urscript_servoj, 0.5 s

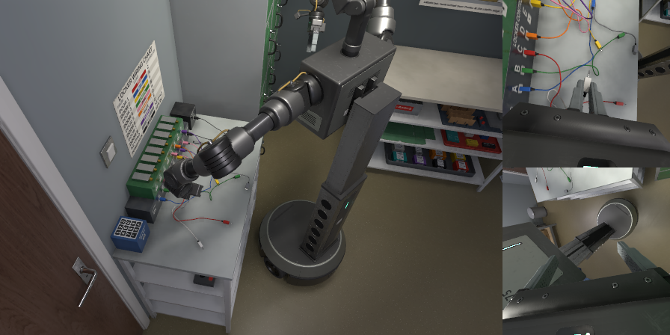R joints -38 141 51 134 -26 43 156, 316 -140 480, -34 43 -83, 59 -59 -55, 110. L joints 65 102 -112 94 -30 33 26, 241 605 155, 26 -47 -84, -87 -50 1, 11. Torso joints 930. Base. Camera -506 1051 1348, 44 -46 -77, -68 -73 5
servoj([-0.6685, 2.4695, 0.8934, 2.3407, -0.4472, 0.7500, 2.7151]) # right
rq_move(0) # right
servoj([1.1268, 1.7777, -1.9588, 1.6326, -0.5185, 0.5683, 0.4490]) # left
rq_move(230) # left
set_torso([0.930])
set_base([0.000, 0.000, 0.0000])

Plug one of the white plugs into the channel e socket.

servoj([-0.6710, 2.4716, 0.8927, 2.3367, -0.4474, 0.7505, 2.7128]) # right
servoj([1.3447, 1.8547, -2.1329, 2.1078, -0.2443, -0.2665, 1.4076]) # left
rq_move(255) # left
set_base([0.000, 0.000, 0.0002])
